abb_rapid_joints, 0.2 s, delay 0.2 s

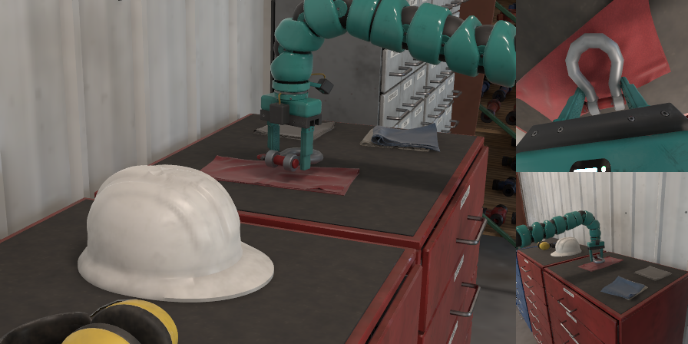R joints 89 34 -21 1 9 -35 -74, 465 -747 40, 0 0 -100, -47 88 0, 63. Torso joints 866. Camera 1074 579 458, -36 -89 -29, -93 38 1
MoveAbsJ [89.4,34.2,-20.9,1.2,8.7,-34.7,-74.4], vmax, fine, tool0;
g_MoveTo 63.2;
Set_torso [866.3];

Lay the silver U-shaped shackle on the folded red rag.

MoveAbsJ [90.2,34.1,-21.7,0.4,8.0,-33.5,-73.7], vmax, fine, tool0;
g_MoveTo 53.3;
